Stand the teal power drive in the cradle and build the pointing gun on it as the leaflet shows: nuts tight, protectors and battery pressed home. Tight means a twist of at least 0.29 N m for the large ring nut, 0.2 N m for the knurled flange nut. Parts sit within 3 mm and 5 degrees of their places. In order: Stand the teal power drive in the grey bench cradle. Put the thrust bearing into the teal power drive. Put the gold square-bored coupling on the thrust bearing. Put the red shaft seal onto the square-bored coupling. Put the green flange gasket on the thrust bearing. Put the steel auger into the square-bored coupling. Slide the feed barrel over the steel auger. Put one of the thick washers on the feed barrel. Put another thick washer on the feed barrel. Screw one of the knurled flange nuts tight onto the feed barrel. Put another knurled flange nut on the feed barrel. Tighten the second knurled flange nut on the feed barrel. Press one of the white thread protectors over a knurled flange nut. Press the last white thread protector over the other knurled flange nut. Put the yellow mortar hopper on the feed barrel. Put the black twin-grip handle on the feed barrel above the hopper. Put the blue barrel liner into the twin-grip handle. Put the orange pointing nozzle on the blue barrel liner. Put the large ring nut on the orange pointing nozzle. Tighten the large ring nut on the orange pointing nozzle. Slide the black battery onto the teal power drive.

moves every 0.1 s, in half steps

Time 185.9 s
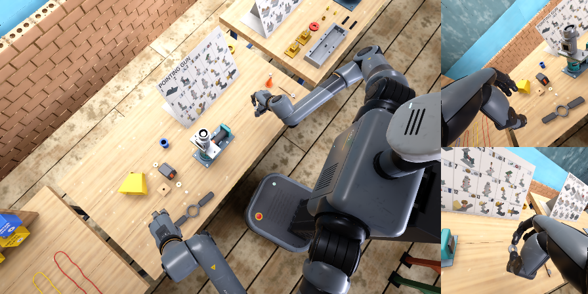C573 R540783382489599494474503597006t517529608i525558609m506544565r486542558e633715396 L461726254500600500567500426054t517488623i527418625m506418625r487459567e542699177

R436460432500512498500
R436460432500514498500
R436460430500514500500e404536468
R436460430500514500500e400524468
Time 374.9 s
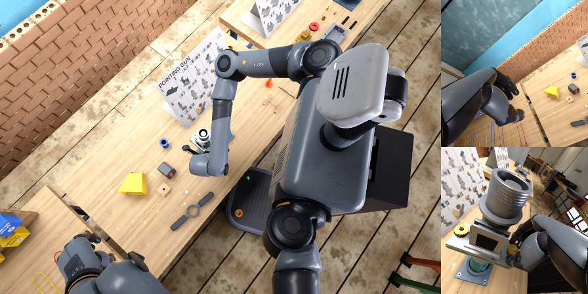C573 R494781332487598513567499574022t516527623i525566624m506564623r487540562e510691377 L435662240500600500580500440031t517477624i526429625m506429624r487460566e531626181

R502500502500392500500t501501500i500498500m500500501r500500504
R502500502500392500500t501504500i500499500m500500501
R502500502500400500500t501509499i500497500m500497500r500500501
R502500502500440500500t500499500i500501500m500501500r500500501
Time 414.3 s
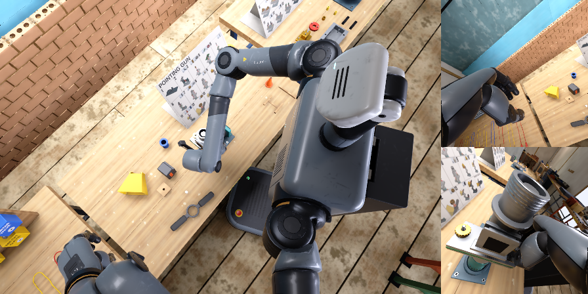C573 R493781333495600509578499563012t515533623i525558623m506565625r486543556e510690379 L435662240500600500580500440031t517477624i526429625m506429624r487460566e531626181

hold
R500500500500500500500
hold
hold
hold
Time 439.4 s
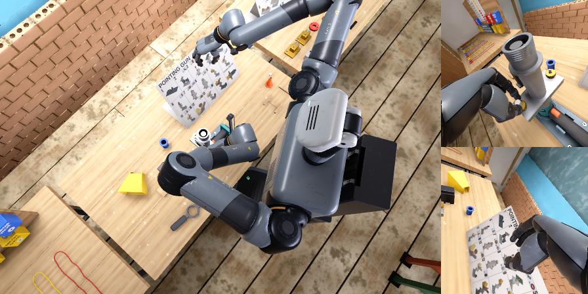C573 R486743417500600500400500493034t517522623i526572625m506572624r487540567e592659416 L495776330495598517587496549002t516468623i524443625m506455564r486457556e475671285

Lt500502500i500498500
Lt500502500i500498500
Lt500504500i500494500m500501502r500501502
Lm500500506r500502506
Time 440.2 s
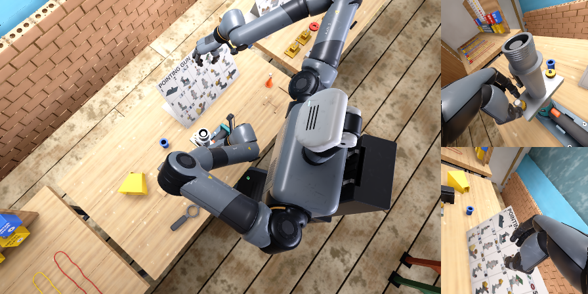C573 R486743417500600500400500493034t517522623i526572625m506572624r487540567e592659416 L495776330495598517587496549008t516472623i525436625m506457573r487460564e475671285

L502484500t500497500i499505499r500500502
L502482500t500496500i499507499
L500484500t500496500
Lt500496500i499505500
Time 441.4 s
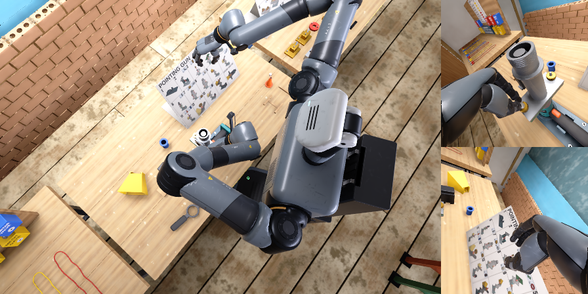C573 R486743417500600500400500493034t517522623i526572625m506572624r487540567e592659416 L495773330495599516587496549000t517461624i524448625m506456575r487460566e475668284

L500510500t501493498i499508497m500500498r500499498
L500512500t502488495i499514494m500500497r500500497
L500514500t502487495i499514494m500500497
L500518500500500500500m500500497r500500497
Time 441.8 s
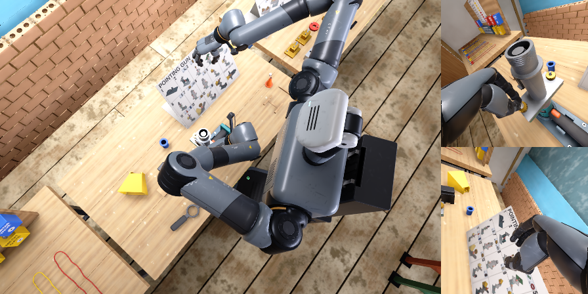C573 R486743417500600500400500493034t517522623i526572625m506572624r487540567e592659416 L495774330494599516587497549000t516459623i524450625m506456572r487460564e475669284

L500520498i499514494m500500497r500500497
L500500500i499514494m500500497r500500497
Lm500500497r500500497
Lm500500497
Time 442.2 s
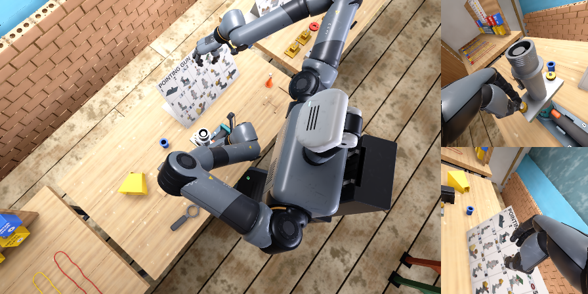C573 R486743417500600500400500493034t517522623i526572625m506572624r487540567e592659416 L495774330494599516587497549000t515459623i524451624m506456568r487460560e475669284

Lm500500497r500499498
Lm500500497r500499498
Lm500500497
L502502500m500499498r500499499
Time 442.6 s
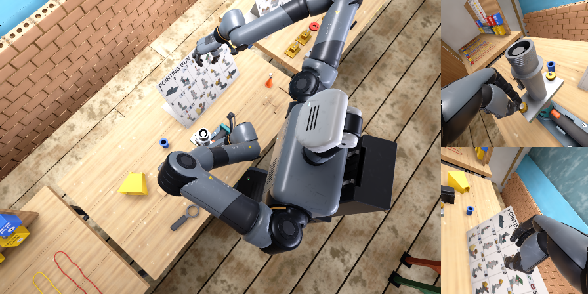C573 R486743417500600500400500493034t517522623i526572625m506572624r487540567e592659416 L495774330494599516587497549000t515459623i524451624m506456565r487459558e475669284

L502494500
L502484498r500499499
L502470500i499512495r500499499
L502464500t503488496
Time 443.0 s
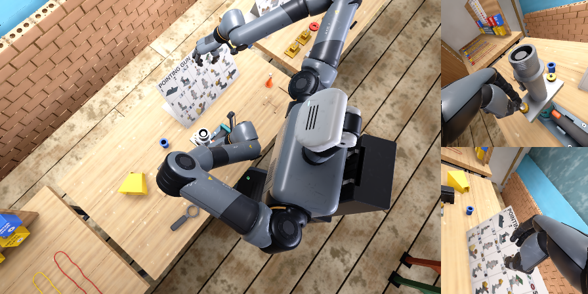C573 R486743417500600500400500493034t517522623i526572625m506572624r487540567e592659416 L495770330495599516587497549000t515459623i524452624m506455563r486458556e475667283

L500470500t503489497i499510496
L498480500t503492498i500507497m500500501r500500501
L500490500t503493498i500505498m500501502r500501502
Lt503496499i500501499m500501504r500501504
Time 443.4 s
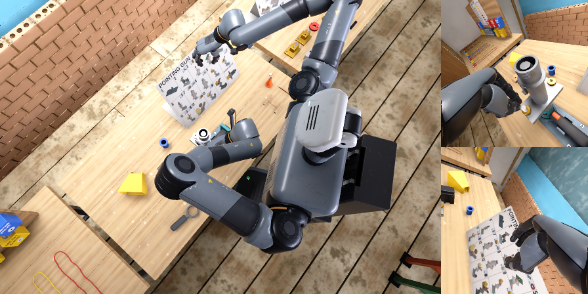C573 R486743417500600500400500493034t517522623i526572625m506572624r487540567e592659416 L495766330495599516587497549000t515460623i524452624m506455564r486458557e475664281

Lt502497500i500499501m500501505r500502505
Lt501498500i500498501m500500506r500501505
Lt501497499i500500499m500500505r500501504
Lt501497499i500503499
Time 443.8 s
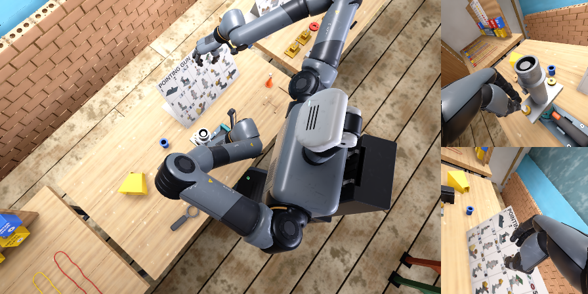C573 R486743417500600500400500493034t517522623i526572625m506572624r487540567e592659416 L496766330495599516587497549000t515460624i524449625m506456571r487459563e475664282

R500498500 Lt502496498i500504498m500500501
R500492500e500490500 L500492500i500504499m500500498r500500499e498492498
R500480500e500478500 L500480500t501496499r500499498e498480498
R500468500e500468500 L500468498m500500498e500468500
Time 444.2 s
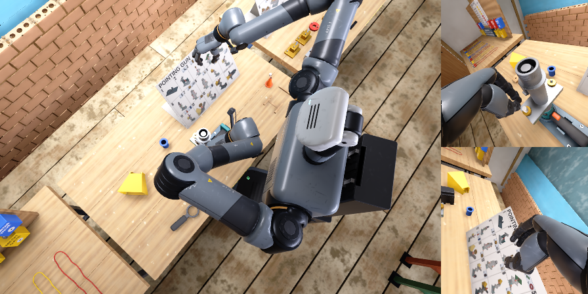C573 R486741417500600500400500493034t517522623i526572625m506572624r487540567e592656416 L495764330495599516587497549000t516459623i524449625m506456571r487459563e475662281

R500458500e502462500 L500458498e500460498
R500450500e504458498 L500450500t501497499i500502499m500500499e500454496
R502452498e504458498 L500452500t501498499m500500501e500454496
R502458498e502460500 L500458500t502497499i500503499m500500501e500458498
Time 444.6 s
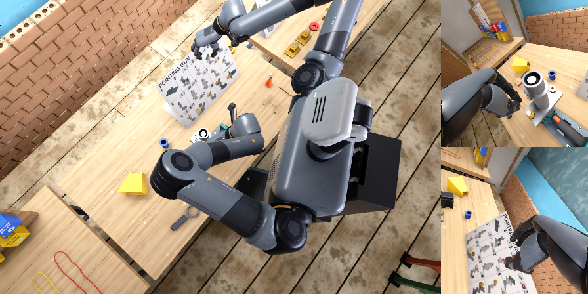C573 R486731417500600500400500493034t517522623i526572625m506572624r487540567e593647416 L495753330495599516587497549000t515459623i524449625m506456570r487459562e475652281

R500460500e500460500 L500460500t501497499m500500499e500460500
R498464500e498460500 L500464500m500500499e500462500
R500464500e498464500 L500466500m500500499r500500499e500464500
R500464500e500464502 L500466500e500466500
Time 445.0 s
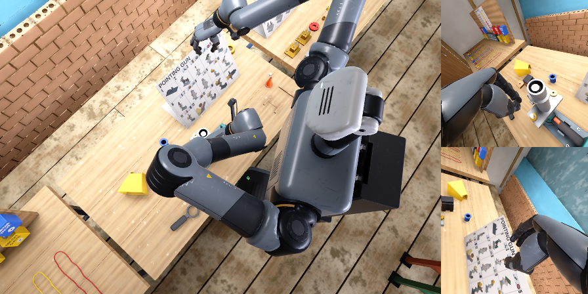C573 R486723417500600500400500493034t517522623i526572625m506572624r487540567e593639416 L495745330495599516587497549000t515459623i524449625m506456569r487459562e475643281

R500462500e500462502 L500462500e500462500
R500458498e500460500 L502458498e500458500
R500458498e500460500 L502458498e500458498
R500462500e500460500 L500462500e500462500
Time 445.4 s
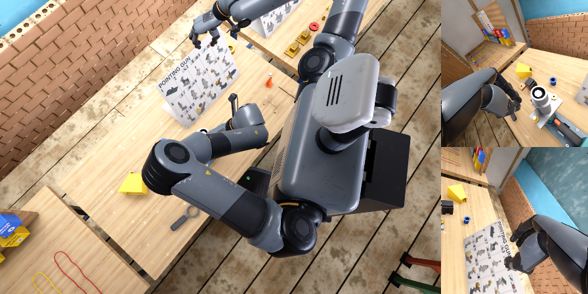C573 R486714417500600500400500493034t517522623i526572625m506572624r487540567e593630416 L496736330495599516587497549000t515459623i524449625m506456569r487459561e475635281

R500464500e500462500 L500464500e500464500
R500464500e500464500 L500464500e500464500
R500464500e500464500 L500464500e500464500
R500462500e500462500 L500462500e500462500
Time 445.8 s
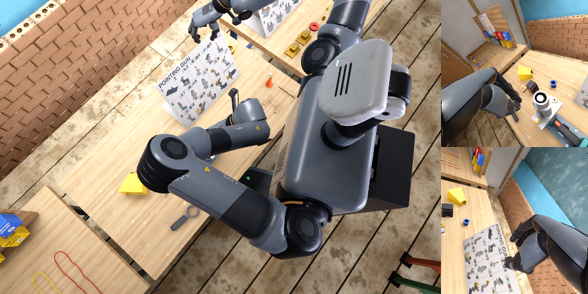C573 R486706417500600500400500493034t517522623i526572625m506572624r487540567e593622416 L495728330495599516587497549000t515459623i524449625m506456569r487459561e475627281

R500462500e500462502 L500464500e500462500
R500464500e498462502 L500466500e500464502
R500472498e496464502 L500472498e500468504
R502484500e498474502 L500482500e500478502
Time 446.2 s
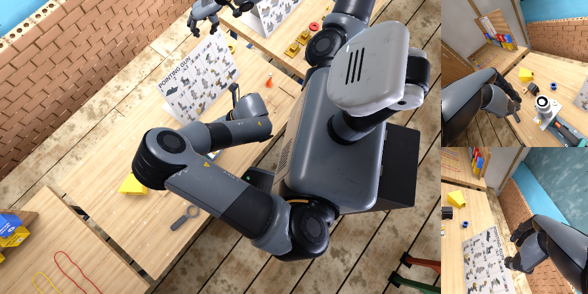C573 R486698417500600500400500493034t517522623i526572625m506572624r487540567e592614416 L495721330495599516587497549000t515459623i524449625m506456569r487459561e475619281

R500492500 L500492500
hold
Li500502499
hold
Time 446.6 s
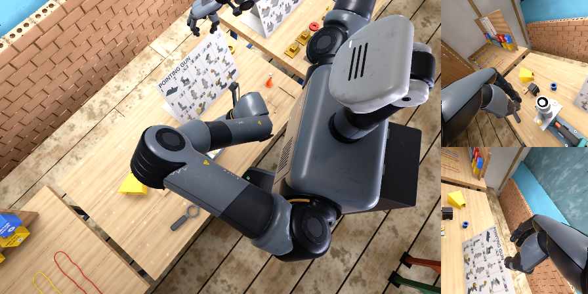C573 R486697417500600500400500493034t517522623i526572625m506572624r487540567e592613416 L495720330495599516587497549000t515459623i524450625m506456569r487459561e475618281

hold
Lt501498499
L502498502502498498500
L506498506506494496500
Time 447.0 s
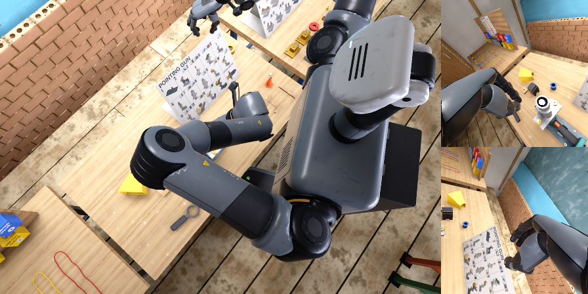C573 R486697417500600500400500493034t517522623i526572625m506572624r487540567e592613416 L496720330495598517586495550000t515460623i524449625m506456569r487459561e474618281

L512498512512490492500
L518496516516484488500e486520484
L522494522520478484500e480530476
L524490528526470480500e482534476
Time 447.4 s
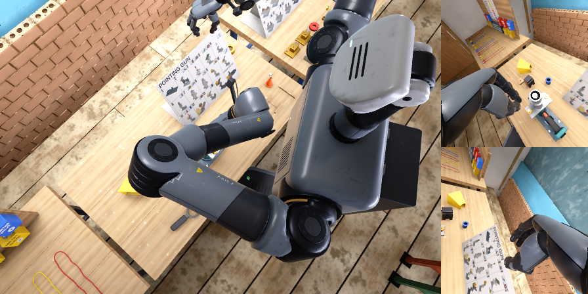C573 R486697417500600500400500493034t517522623i526572625m506572624r487540567e592612416 L500719335501595530577480560000t515460623i524449625m506456569r487459561e472622278

L524486532530464476500e478540466
L522480534532458474500e478544462
L516474536534450470500e478552454
L508470536536442466500e478558444
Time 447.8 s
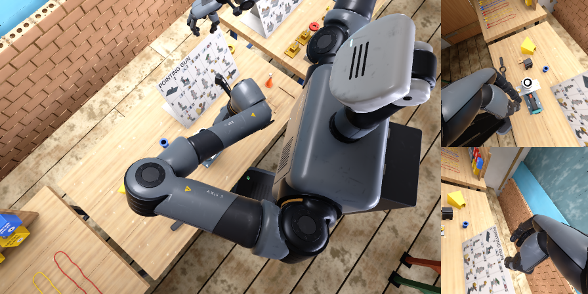C573 R486697417500600500400500493034t517522623i526572625m506572624r487540567e592612416 L504713344505584554545449573000t515460623i524449625m506456569r487459561e467632270

L496466532536434464500e484562440
L482462528534428460500e488566436
L466460522532422458500e494572430
L450462512532416456500t501497499e500576418
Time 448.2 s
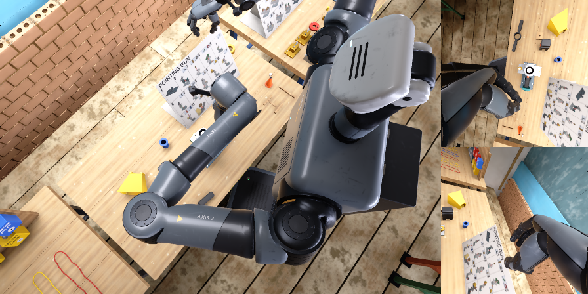C573 R486697417500600500400500493034t517522623i526572625m506572624r487540567e592612416 L499704351490568573484426566000t515460623i524449625m506456569r487459561e465646256

L434466500530412454500e510574416
L422472484526406452500e518572412
L410480468522402450500e528570408
L402488450520400448500e538564406
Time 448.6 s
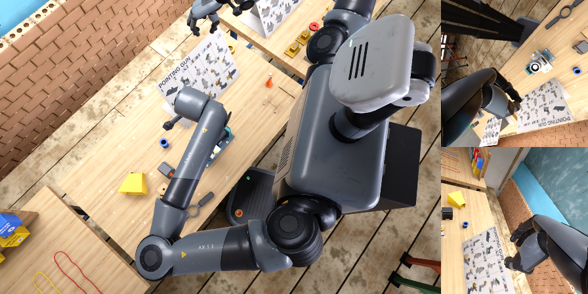C573 R486697417500600500400500493034t517522623i526572625m506572624r487540567e592612416 L479698346462563567425436517000t515459623i524449625m506456569r487459561e469662237

L398498432516400448500e546558404
L396508416514400448500e554550404
L398514400512398450500e562542406
L409518386510400452500e568530408
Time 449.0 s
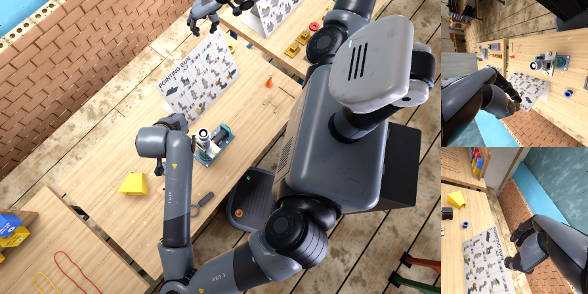C573 R486697417500600500400500493034t517522623i526572625m506572624r487540567e592613416 L456700325448577538420471447000t515459623i524449625m506456569r487459561e481673216

L419522376508404454500e572518412
L429524370508406456500e574508418
L439522366508408458500e576498422
L449518366506414462500e574488430
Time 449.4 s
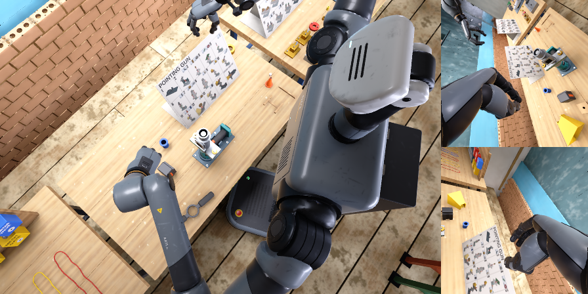C573 R486697417500600500400500493034t517522623i526572625m506572624r487540567e592613416 L442706295460591510469497405000t515459623i524449625m506456569r487459561e497675197

L459512370506418466500t501498499
L467508376506422470500
L475502384504430474500
L482496394504436478500e552460458
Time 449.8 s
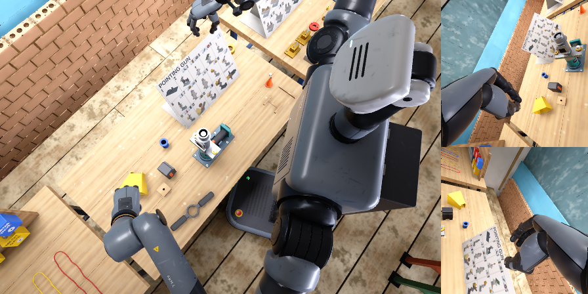C573 R486697417500600500400500493034t517522623i526572625m506572624r487540567e592612416 L436707267481598498525503403000t515460622i524449625m506456569r487459561e512670185

L486492406504440482500e548454462
L488488418504446484500e540458470
L490486428504454488500e534460476
L494486440504460490500e530460480
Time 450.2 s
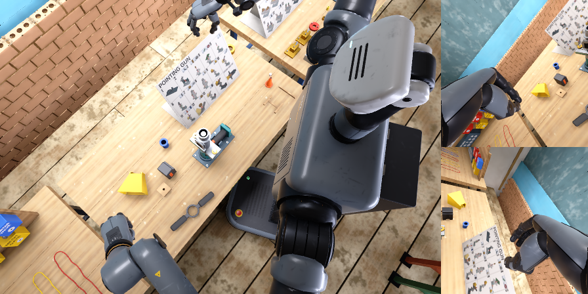C573 R486697417500600500400500493034t517522623i526572625m506572624r487540567e592613416 L434705250493600497560502420000t515460622i524449625m506456569r487459561e522661178

L496484450504464492500e524464486
L496486460504470492500e516466490
L496486470504476494500e512470492
L496488476502480496500e510478494
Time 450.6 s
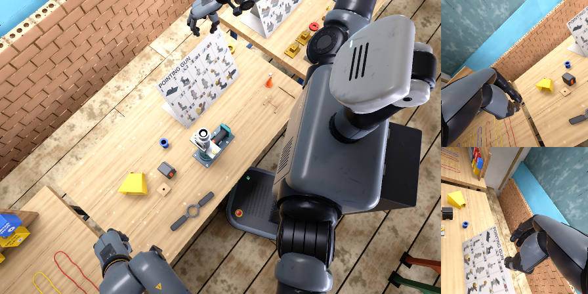C573 R486697417500600500400500493034t517522623i526572625m506572624r487540567e592612416 L434702242499600500576501435000t515460622i524449625m506456569r487459561e526654176

L496492482500486498500e506482496
L498494490500490498500e502486498
L500496494e504494498
L500498498500498500500e500498500
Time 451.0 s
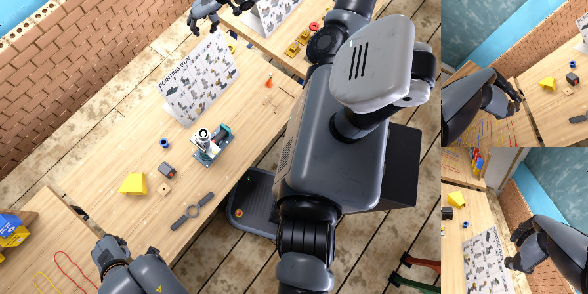C573 R486697417500600500400500493034t517522623i526572625m506572624r487540567e592612416 L433700239500600500580500440000t515460622i524449625m506456569r487459561e527651175

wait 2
Lt501497500i500503499
Rt499498501i500502501m500499500
Rt499491502i501511502m500490494
Rt500479501i502522501m500479478 Lt501497499
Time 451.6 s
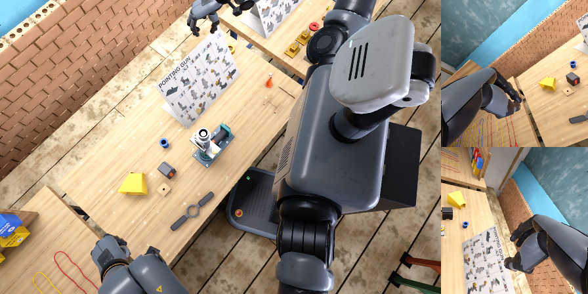C573 R486697417500600500400500493037t516519624i526576626m506569623r487540567e592612416 L433700240500600500580500440000t515459623i524449625m506456569r487459561e527651175

Rt500472498i502525499m500475461
Rt500475497i502522497m500484461
hold
Rm500499490
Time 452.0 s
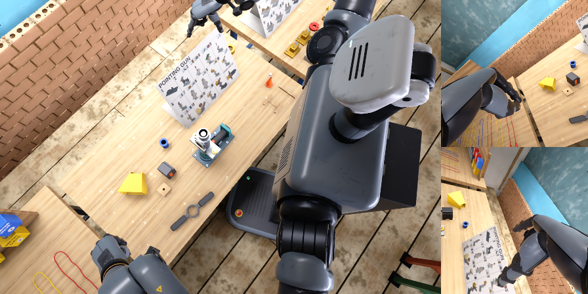C573 R486697417500600500400500493069t516489622i529604624m506544579r487540567e592612416 L433700240500600500580500440000t515459623i524449625m506456569r487459561e527651175

Rm500500496
Ri500498501
R508502504t501505501i499490501
R522506510t501511501i499489501
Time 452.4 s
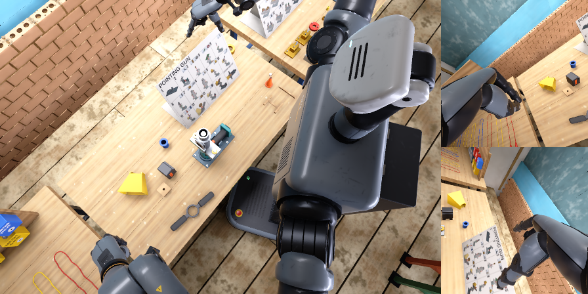C573 R487697417500600500400500493068t516489622i529602625m506544575r487540567e593612416 L433701240500600500580500440000t515459623i524449625m506456569r487459561e527651175

R544512518498498500500t500515501i499489500 Li500502499
R566518528496496498500t500514501i499490500
R580520536494496498500t500513500i499488500 Lt501498499
R588522540494498498500t500512500i499488500
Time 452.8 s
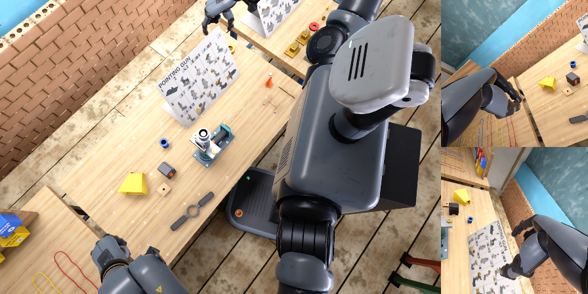C573 R500701423500600497400500491043t517506624i527586625m506544575r487540567e599608411 L433701239500600500580500440000t515459623i524449625m506456569r487459561e527651175

R590524542494498498500t500511500i499488500
R592524542494496498500t500510500i499488500
R590524540494494496500t500508500i499489500
R590524540494496496500t500507500i500495500
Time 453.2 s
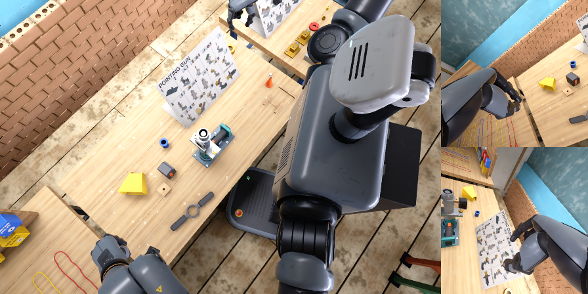C573 R520706432502600493401501489022t517519624i526571625m506544575r487540567e607609406 L433700240500600500580500440000t515459622i524449625m506456569r487459561e527651175

R592526542494496498500t500501500i500495499
R592526542494496498500t501514497i499483495m500500497r500500498
R590524542496496496500t500503500i500499500m500499500r500500501
R592524542496496496500t500509498i499494498m500500499r500500499
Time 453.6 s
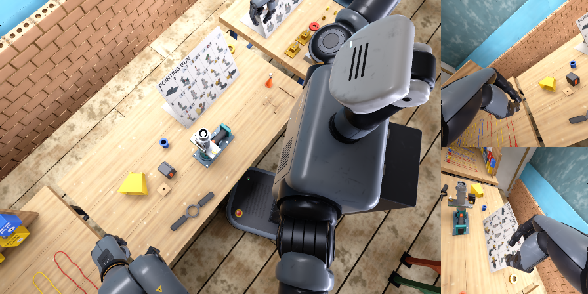C573 R540712441503599489401502486007t518528622i525559623m506544573r487540566e612612403 L433700240500600500580500440000t515459622i524449625m506456569r487459561e527651175

R592524542494496496500t499497501i501508502m500500501r500500501
R588524540494496496500
R580524536496496498500t500496501m500500501
R566520530496498498500
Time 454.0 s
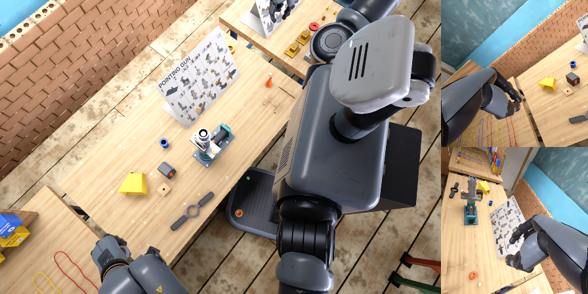C573 R559717450505599485402503483013t517526623i525567624m506544574r487540567e614616404 L433700240500600500580500440000t515459622i524449625m506456569r487459561e527651175

R550514522
R534508516498498498500
R518504508
hold
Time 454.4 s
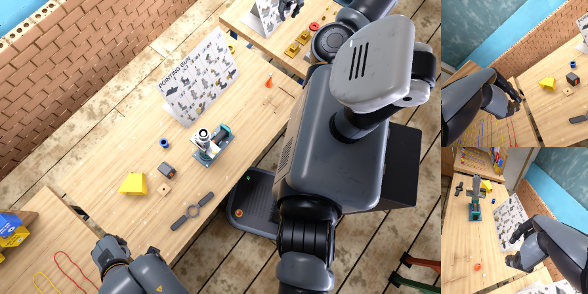C573 R567719454506598484402503482014t517525623i525567624m506544575r487540567e613617406 L433700240500600500580500440000t515459622i524449625m506456569r487459561e527651175

R502500500
hold
Li500503499
R500502500e504506498 L500502500
R500506500e504510498 L500506500
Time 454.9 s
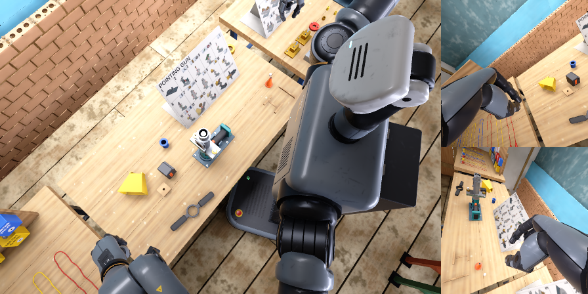C573 R567720454506598484402503482014t517525623i525567624m506544575r487540567e613618406 L433701240500600500580500440000t515460622i524449624m506456569r487459561e527651175

R500514500e502514498 L500514500e502514500
R500520500e500520500 L500520500e502522500
R498526500e500528500 L500526500e502528500
R500532500e500534498 L500534500e500534500
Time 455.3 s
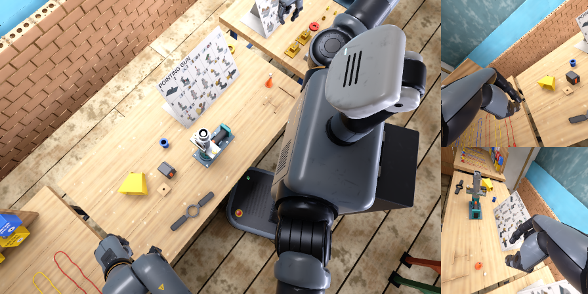C573 R567725454506598484402503482014t517525623i525567624m506544575r487540567e613622406 L433706239500600500580500440000t515460622i524450624m506456569r487459561e527655175

R500540500e500540498 L500540500e500540500
R500544500e500544500 L500544500e500544500
R500550500e498546502 L500550500e500546500
R500556500e496548506 L500554500e500546500
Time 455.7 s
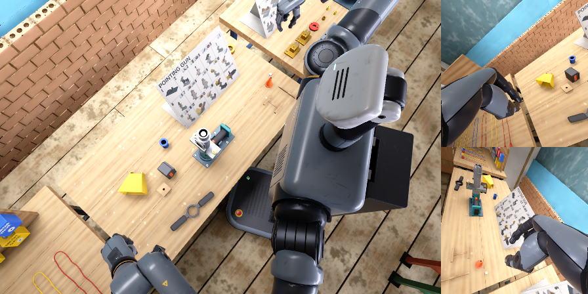C573 R567736454507598484402503482014t517525623i525567624m506544575r487540567e613632406 L433717240500600500580500440000t515460622i524450624m506456569r487459561e527665175

R500548500e498544502 L500548500e500544500
R500542500e500542500 L500544500e500544500
R500542500e502542498 L500542500e500542500
R500542500e500542500 L500542500e500540500
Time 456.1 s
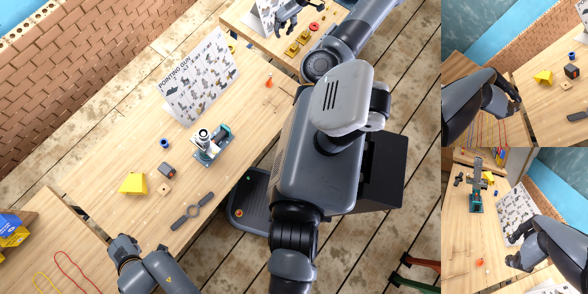C573 R567746454507598484402503482014t517525623i525567624m506544575r487540567e613642406 L433727240500600500580500440000t515460622i524450624m506456569r487459561e527674175

R500542500e500540500 L500540500e502540500
R500536500e502536498 L500536500e502538500
R500534500e500534498 L500534500e502536500
R500536500e500536498 L500536500e500538500
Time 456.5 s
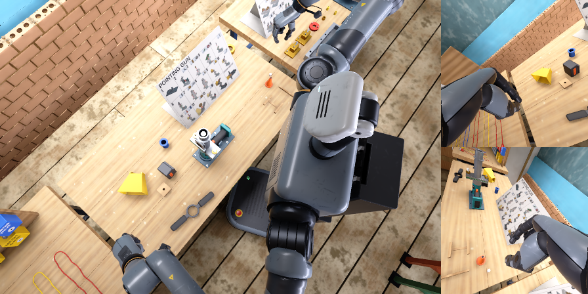C573 R567754454507598484402504482014t517525623i525567624m506544575r487540567e613650406 L433735240500600500580500440000t515460622i524450624m506456569r487459561e527683175

R500536500e500540498 L500538500e500538500
R500540500e500542498 L500540500e502542500
R500544500e500544500 L500544500e502544500
R500544500e500542500 L500544500i500502499e502542500
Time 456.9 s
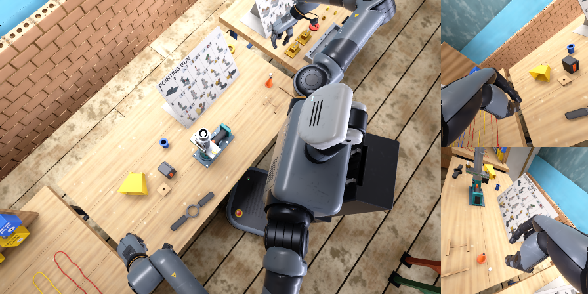C573 R567763454506598484402503482014t517525623i525567624m506544575r487540567e613659406 L433744240500600500580500440000t515460622i524450624m506456569r487459561e527692175

R500540500e500540500 L500540500e500540500
R500538500e500540498 L500538500e502540500
R500542498e500542498 L500542500e502542500
R500544498e500544500 L500544498e502544500
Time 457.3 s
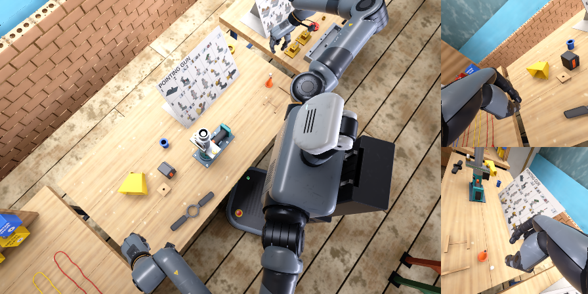C573 R567772454506598484402503482014t517525623i525567624m506544575r487540567e613668406 L433753240500600500580500440000t515460622i524449624m506456569r487459561e527701175

R500546500e500544502 L500546498e502544500
R500540502e500540500 L500540500e500540500
R500538500e500538500 L500538502e500540500
R500538500e500538500 L500538500e500538500
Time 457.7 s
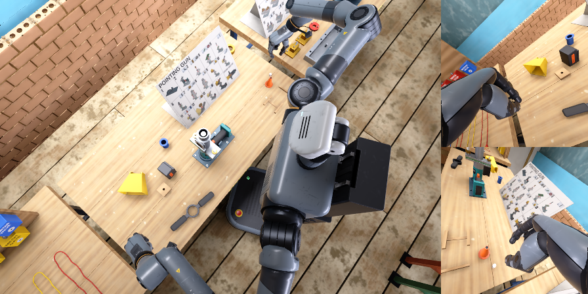C573 R567781454507598484402503482014t517525623i525567624m506544575r487540567e613677406 L433763240500600500580500440000t515460622i524449624m506456569r487459561e527710175

R500536500e500538500 L500536500e500536500
R500538500e500540500 L500540500e500538500
R500538500e502540498 L500538500e502540500
R500538500e500538500 L500538500e502538500
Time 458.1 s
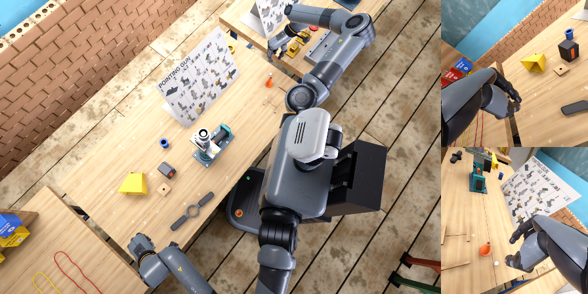C573 R567790454506598484402503482014t517525623i525567624m506544575r487540567e613686406 L433771240500600500580500440000t515460622i524449624m506456569r487459561e527719175

R500536500e500536500 L500536500e500536500
R500536500e500536500 L500536500e500536500
R500536500e500536500 L500536500e500536500
R500536500e500536500 L500536500e502536500
